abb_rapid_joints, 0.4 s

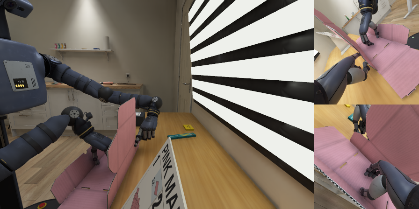R joints 19 21 -47 118 1 -91 48, 453 -75 17, 0 -3 -100, 100 4 0, 40, tips 14 18 124, 20 71 124, 4 76 125, -12 77 122, -27 79 109. L joints 59 8 -41 38 82 -89 -92, 603 68 30, -4 -11 -99, 30 94 -12, 0, tips 32 -77 95, 22 -139 102, 5 -40 64, -10 -38 59, -22 -38 57. Torso joints 656. Base. Camera 654 -605 376, 1 98 -22, 100 -1 2
T_ROB_R: MoveAbsJ [19.2,21.0,-47.2,118.4,0.8,-91.1,47.7], vmax, fine, tool0;
T_ROB_R: g_MoveTo 40.3;
T_ROB_R: Set_thumb [14.1,18.3,123.8];
T_ROB_R: Set_index [20.4,71.1,124.3];
T_ROB_R: Set_middle [3.8,76.2,124.7];
T_ROB_R: Set_ring [-12.3,77.2,122.0];
T_ROB_R: Set_little [-27.4,79.2,109.0];
T_ROB_L: MoveAbsJ [58.7,8.5,-41.4,38.0,82.5,-89.3,-92.3], vmax, fine, tool0;
T_ROB_L: g_MoveTo 0.0;
T_ROB_L: Set_thumb [32.5,-77.1,94.9];
T_ROB_L: Set_index [21.8,-139.4,101.6];
T_ROB_L: Set_middle [5.4,-40.5,64.2];
T_ROB_L: Set_ring [-9.8,-37.7,58.9];
T_ROB_L: Set_little [-21.6,-38.1,56.5];
Set_torso [655.5];
Set_base [0.0,0.0,0.0];

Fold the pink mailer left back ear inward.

T_ROB_R: MoveAbsJ [18.6,21.1,-47.8,116.9,0.5,-90.2,47.8], vmax, fine, tool0;
T_ROB_R: g_MoveTo 43.4;
T_ROB_R: Set_thumb [15.2,18.2,124.3];
T_ROB_R: Set_index [20.6,75.7,125.6];
T_ROB_R: Set_middle [3.8,76.7,124.9];
T_ROB_R: Set_ring [-12.4,77.0,122.0];
T_ROB_R: Set_little [-27.5,79.0,109.2];
T_ROB_L: MoveAbsJ [59.8,8.0,-43.0,38.3,81.0,-90.7,-92.9], vmax, fine, tool0;
T_ROB_L: g_MoveTo 1.1;
T_ROB_L: Set_thumb [32.7,-77.0,95.2];
T_ROB_L: Set_index [39.8,-147.1,89.1];
T_ROB_L: Set_middle [5.4,-40.0,64.8];
T_ROB_L: Set_ring [-10.4,-37.2,58.4];
T_ROB_L: Set_little [-21.4,-38.1,56.6];
Set_torso [654.7];
Set_base [-0.1,0.0,0.0];
